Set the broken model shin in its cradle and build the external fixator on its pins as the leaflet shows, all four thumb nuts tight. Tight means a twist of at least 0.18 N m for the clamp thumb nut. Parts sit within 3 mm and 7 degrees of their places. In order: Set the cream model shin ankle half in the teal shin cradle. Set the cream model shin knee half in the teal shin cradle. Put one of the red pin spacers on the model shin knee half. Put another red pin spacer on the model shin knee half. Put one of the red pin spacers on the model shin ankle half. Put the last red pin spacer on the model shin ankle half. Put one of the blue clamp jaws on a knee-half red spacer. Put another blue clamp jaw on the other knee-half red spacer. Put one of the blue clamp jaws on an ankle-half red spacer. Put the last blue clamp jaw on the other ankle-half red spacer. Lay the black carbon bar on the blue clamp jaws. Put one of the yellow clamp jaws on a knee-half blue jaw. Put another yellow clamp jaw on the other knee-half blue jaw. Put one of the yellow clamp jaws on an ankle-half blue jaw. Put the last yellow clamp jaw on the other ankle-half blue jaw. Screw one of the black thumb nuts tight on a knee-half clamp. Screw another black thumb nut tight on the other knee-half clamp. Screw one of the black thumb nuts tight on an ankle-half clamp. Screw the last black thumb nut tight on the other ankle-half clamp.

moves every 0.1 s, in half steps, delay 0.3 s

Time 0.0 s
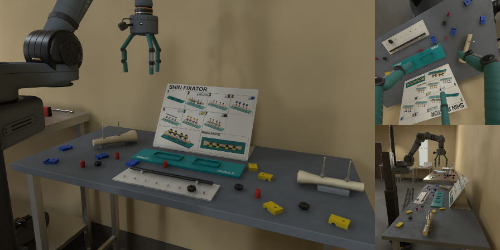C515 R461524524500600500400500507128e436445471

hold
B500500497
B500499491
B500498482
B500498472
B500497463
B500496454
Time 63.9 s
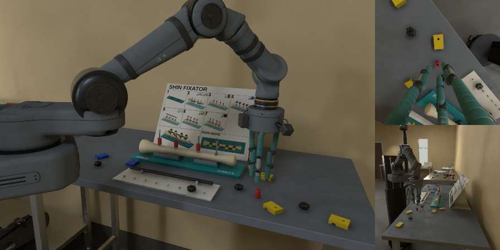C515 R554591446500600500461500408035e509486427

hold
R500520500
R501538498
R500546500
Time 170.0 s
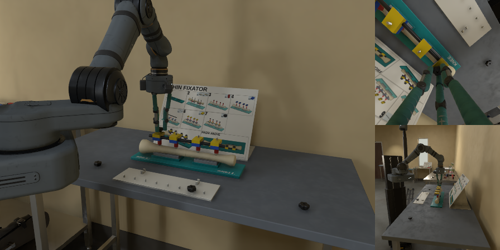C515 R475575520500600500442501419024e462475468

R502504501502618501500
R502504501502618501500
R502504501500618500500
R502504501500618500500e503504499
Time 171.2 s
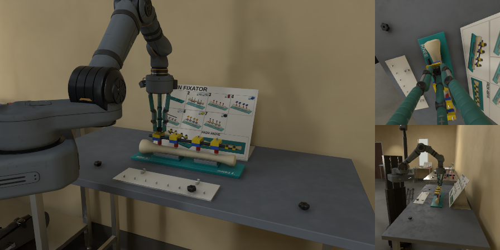C515 R475575520500600500514500599024e462474470

R502504501500620500500
R500504500500620500500
R500504500500614500500
R500504500500590500500
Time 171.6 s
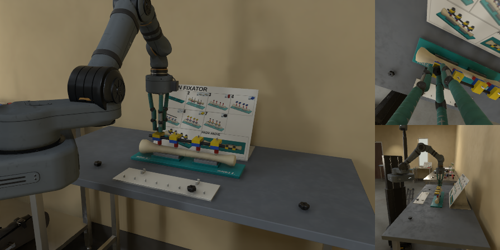C515 R475575520500600500586500552024e461473470

R500504500500558500515
R500504500500512500511
R502502501500466500500
R502496501500422500500
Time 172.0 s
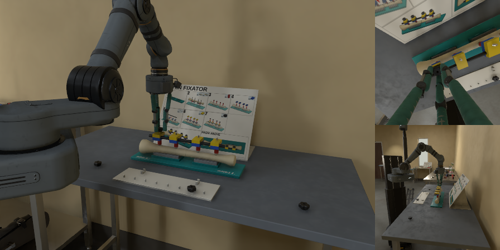C515 R475575520500600500598500481024e460473471

R501496498500394500500
R499498497500384500500
R500498500500382500500
R499498502500382500500
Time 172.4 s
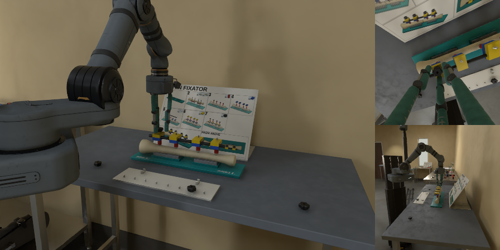C515 R476575520500600500599500516035e461473470

R500498500500382500500
R500500500500382500500e505506493
R500500500500380500500
R501500498500382500500
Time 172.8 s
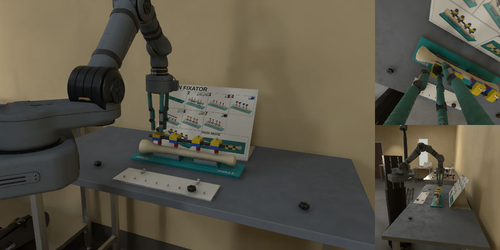C515 R475575520500600500550500587035e461473470

R500500500500382500500
R500500500498382499500
R500500500498384499500
R500502500500382500500
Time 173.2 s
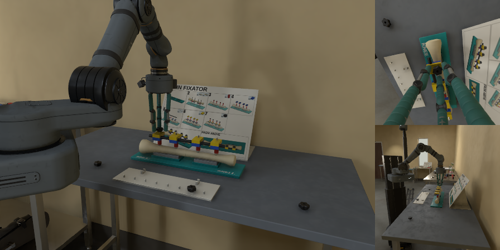C515 R475575520501600500463500593035e462474469

R502500501499382502500
R502500501498382499500
R499500502500382500500
R498500499500382500500
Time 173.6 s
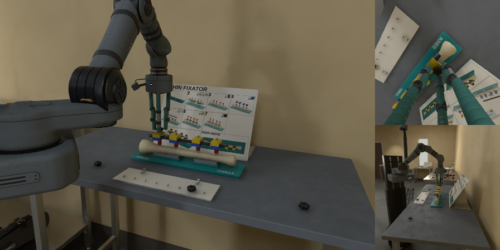C515 R475575520501600500404501529035e462475469

R500500500498382499500
R500500500498382499500
R500502500498382499500
R500500500500382500500
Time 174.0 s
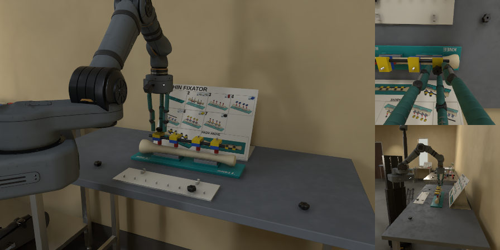C515 R475575520501600501417501444035e462475468

R500500500500384500500
R500500500500392500500
R500500500498406499500
R500500500498444499500
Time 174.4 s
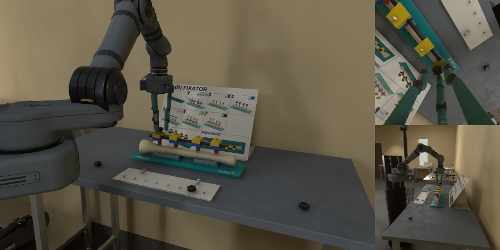C515 R475575520501600501493501400035e462475468

R500500500500480500500
hold
R500500500
R500500500500508500483
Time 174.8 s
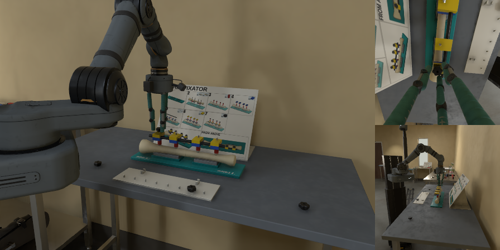C515 R476575520501600500546500411035e462476468

R500500500500542500500
R500500500500580500500
R500500500500602500500e501502498
R500500500500614500500
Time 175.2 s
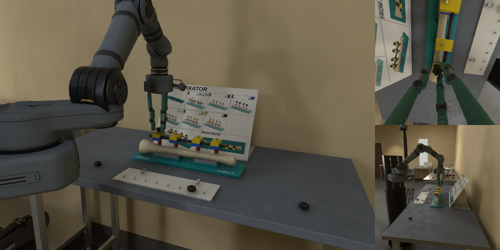C515 R476575520501600500541500409033e462475468

R500500500502618501500
R500500500502618501493
R500500500500618500504
R500500500500618500500
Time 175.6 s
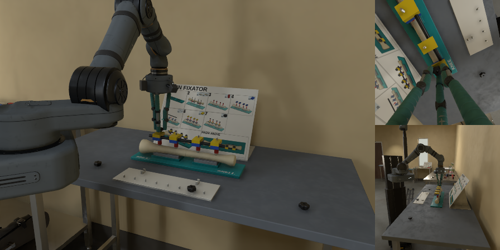C515 R475575520501600500465500406024e462475468

R500500500502618501500
R500500500502620501500
R500500500500618500500
R502500501500620500500
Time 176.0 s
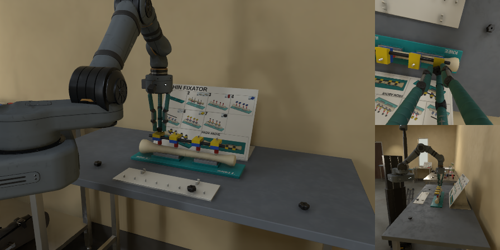C515 R475575520501600500405501469024e462475469

R500500500502618501500e503502497
R501500498503618499500
R501500498503618499500
R502500501500620500500
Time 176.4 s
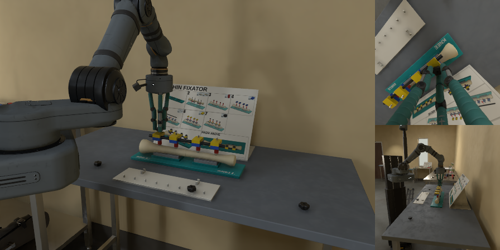C515 R475575520500600499417500555024e462475469

R502500501500618500500
R502500501500618500500
R500500500501618498500
R500500500501618498500
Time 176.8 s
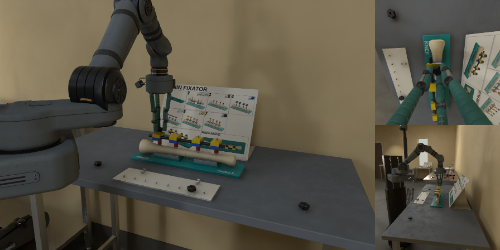C515 R475575520500600500491500600024e462474469

R500500500500618500500
R500500500500618500500
R500500500500620500500
R500500500500614500500
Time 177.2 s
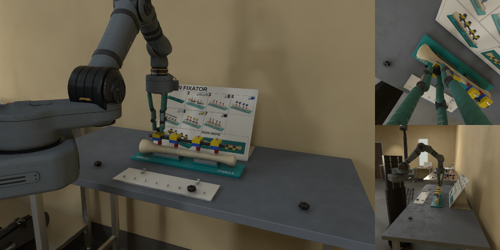C515 R475575520500600500572500570024e461473470

R500500500500590500500
R500500500500558500515
R500500500500510500511
R500500500500464500500
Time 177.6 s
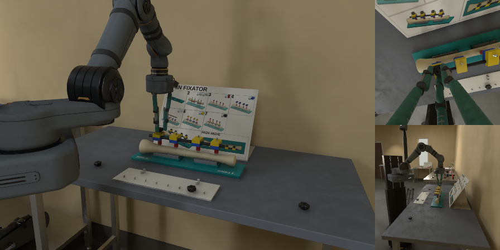C515 R475575520500600500600500491024e461472471

R500500500500424500500
R500500500500394500500e506508494
R500500500500384500500
R500500500500382500500
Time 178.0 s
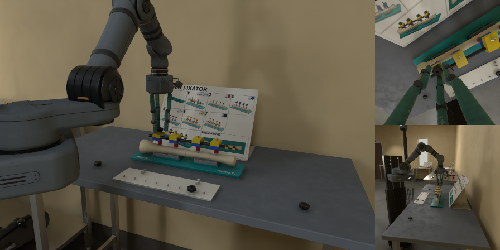C515 R476575520500600500600500495035e461473470

R500500500500380500500
R500500500500382500500
R500500500500382500500
R500500500500382500500
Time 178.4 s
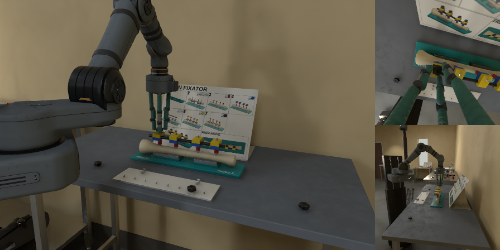C515 R475575520500600500568500573035e461474470

R500500500500380500500
R500500500500382500500
R500500500500382500500
R500500500498382499500
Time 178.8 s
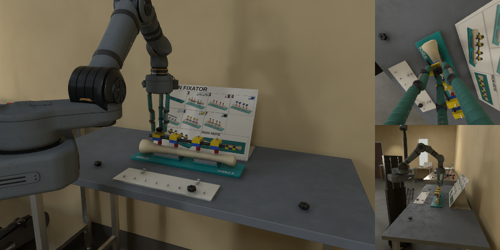C515 R475575520500600500485500599035e462474469

R500500500498382499500
R500500500500382500500
R500500500500382500500
R500500500500382500500
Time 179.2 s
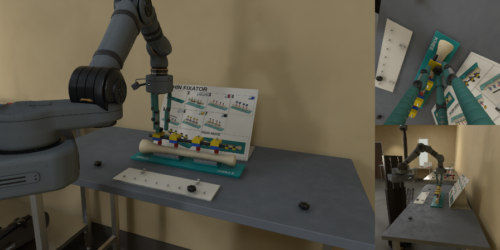C515 R475575520501600500414501550035e462475469

R500500500500382500500
R500500500498382499500
R500500500498384499500
R500500500498382499500
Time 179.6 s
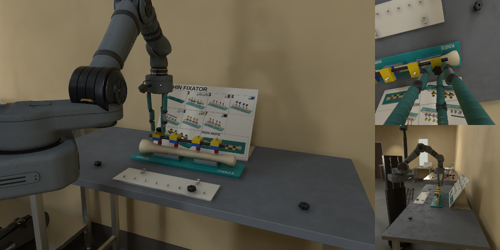C515 R475575520501600501407501464035e462475468

R500500500500380500500
R500500500500384500500
R501500498498390499500
R500500500498406499500
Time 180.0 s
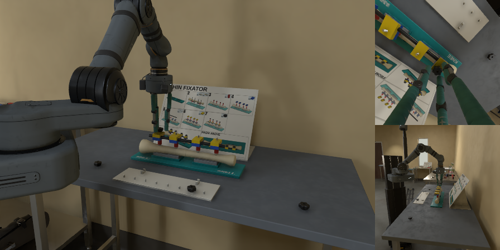C515 R475575520501600500470500405035e462475468

R499500502500442500500
hold
R500500500500498500500
hold
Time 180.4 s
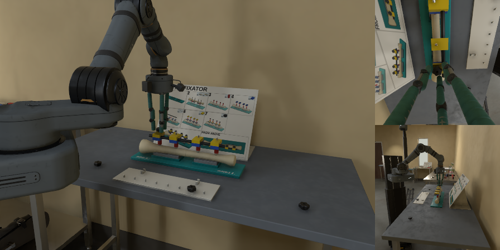C515 R475575520501600500543500410035e462476468

R500500500500508500483
R500500500500542500500
R500500500500578500500
R500500500500602500500e501504496
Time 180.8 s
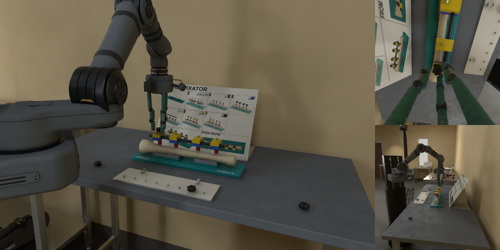C515 R475575520501600500546500411035e462476468

R500500500500614500500
R500500500502618501500
R500500500502618501492
R502500501500618500500
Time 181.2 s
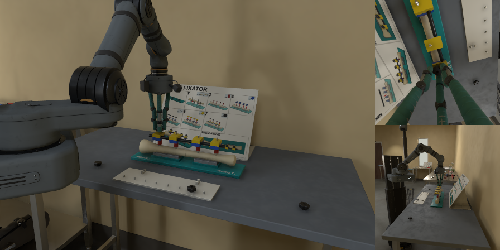C515 R475575520501600500486500401025e462476468

R502500501500618500500
R500500500502618501500
R500500500502618501500
R500500500500618500500
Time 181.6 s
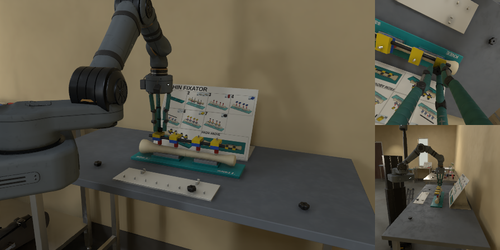C515 R475575520501600500414500449024e462476469

R500500500500618500500
R501500498503618499500
R501500498503618499500
R502500501500618500500
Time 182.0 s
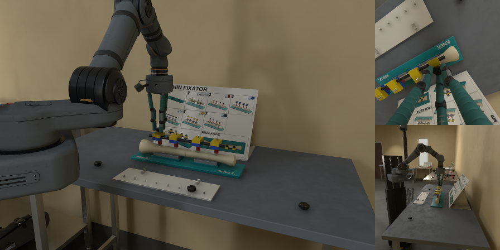C515 R475575520500600499406500535024e462475469

R502500501500620500500
R502500501500618500500e502502501
R500500500501618498500
R500500500501618498500
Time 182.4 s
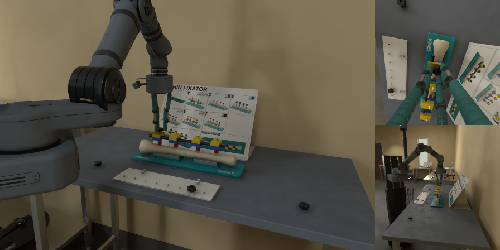C515 R475575520500600500469500595024e462474470

R500500500501618498500
R502500501501618498500
R500500500500618500500
R500500500500618500500
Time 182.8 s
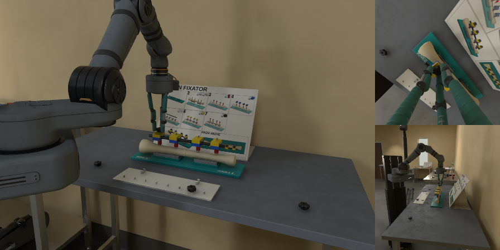C515 R475575520500600500555500584024e461474470

R500500500500614500500
R500500500500592500500
R500500500500558500515
R500500500500510500511
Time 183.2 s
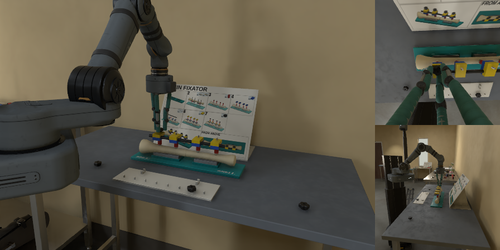C515 R475575520500600500599500510024e461473470

R500500500500464500500
R500500500500422500500
R500500500500394500500
R500500500500384500500
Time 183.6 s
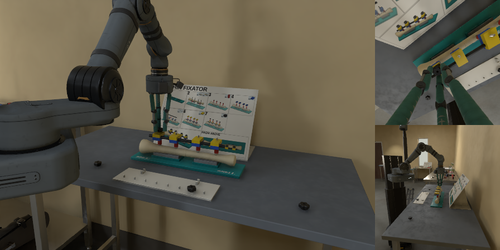C515 R476575520500600500598500482031e461473471

R500500500500382500500
R500500500500382500500
R501500498500382500500
R500502500500382500500
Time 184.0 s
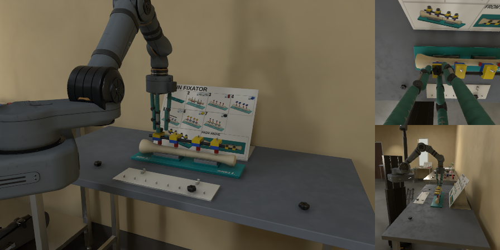C515 R475575520500600500582500557035e461473470

R500500500500382500500
R500500500500382500500
R500500500500382500500
R500500500500382500500e505508498
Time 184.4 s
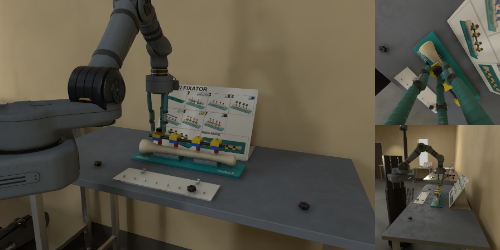C515 R475576520500600500507500600035e461474470

R500500500500382500500
R501500498500382500500
R500500500500382500500
R499500502498382499500
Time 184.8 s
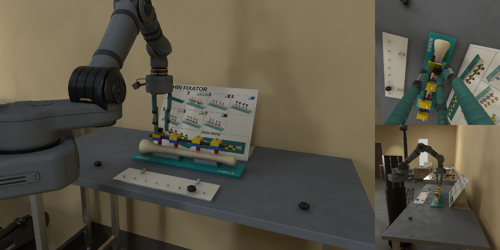C515 R475576520500600500427500568035e462475469

R499500502498384499500
R500500500500380500500
R501500498500382500500
R501500498498382499500
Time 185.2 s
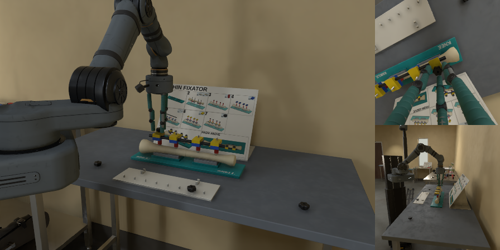C515 R475575520501600500401501485035e462475469

R500500500498382499500
R499502502500382500500
R500500500500384500500
R501500498500390500500
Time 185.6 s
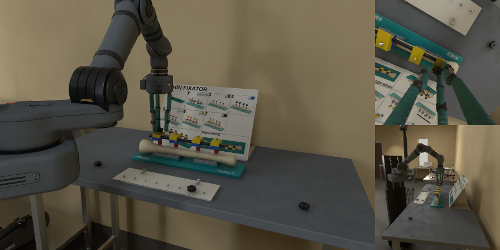C515 R476575520501600500450500413035e462475468

R500500500500406500500
R500500500498442499500
hold
R499500502500498500500
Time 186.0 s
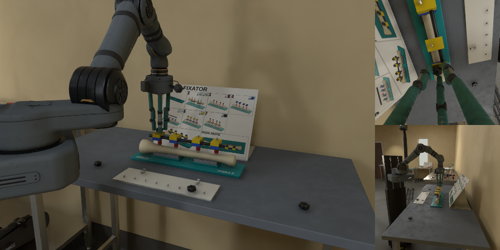C515 R476576520500600501531500405035e463476468

hold
R500500500500508500483
R500500500500542500500
R500500500500580500500
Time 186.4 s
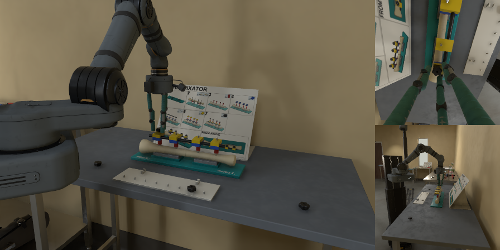C515 R475576520500600500547500412035e463476468

R500500500500602500500
R500500500500614500500e501502496
R501500498502618501500
R501500498503618499492
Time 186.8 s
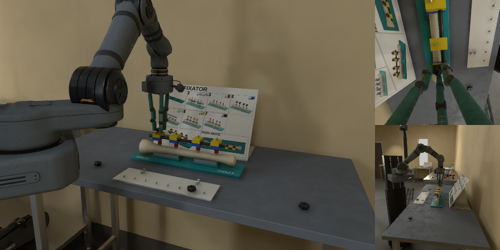C515 R475576520500600500508500400025e462476469

R500500500500618500500
R502500501500620500500
R500500500500618500500
R500500500502618501500
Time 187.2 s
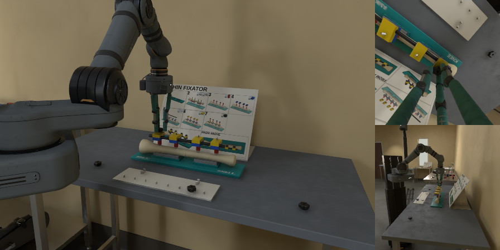C515 R475576520501600500428501431024e462476468

R500500500500620500500
R500500500500618500500
R500500500500620500500
R501500498501620498500
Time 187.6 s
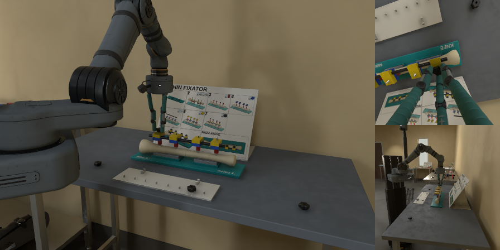C515 R475576520500600500401500513024e462475469

R501500498501618498500
R502500501501616498500e500502494
R502500501500616500500
R503500499500618500500
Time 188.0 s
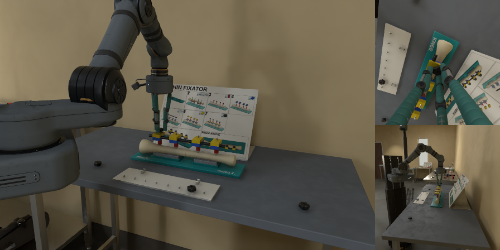C515 R475576520500600500449500586024e462474469

R500500500501620498500
R500500500501620498500
R500500500500618500500
R502500501500618500500
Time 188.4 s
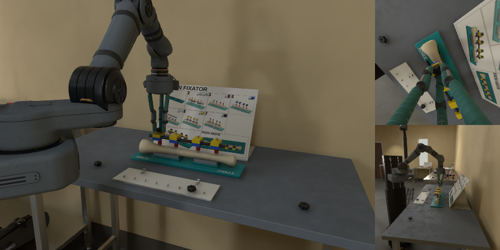C515 R475576520500600500535500594024e462475469

R500500500501618498500
R500500500501612498500
R500500500500592500500
R502500501500560500515
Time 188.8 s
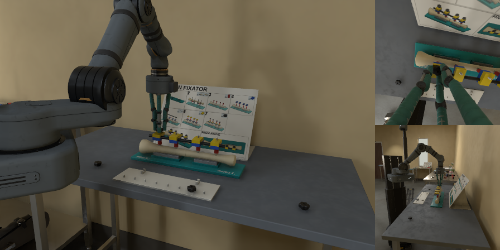C515 R475576520500600500595500531024e461474470

R500500500500510500511
R500500500500464500500
R500500500500422500500
R500500500500394500500
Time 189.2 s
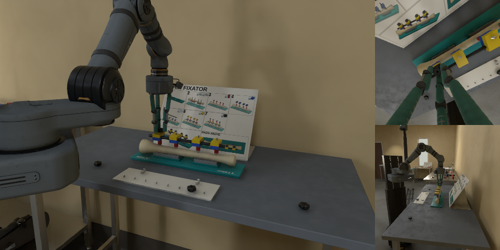C515 R476576520500600500597500475026e461473470

R500500500500384500500
R500500500500382500500
R500500500500382500500
R500500500500382500500
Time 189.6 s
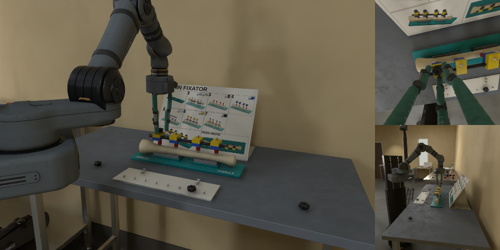C515 R476576520500600500593500536036e461474470

R500500500500382500500
R500500500500382500500
R500500500500382500500
R500500500500382500500
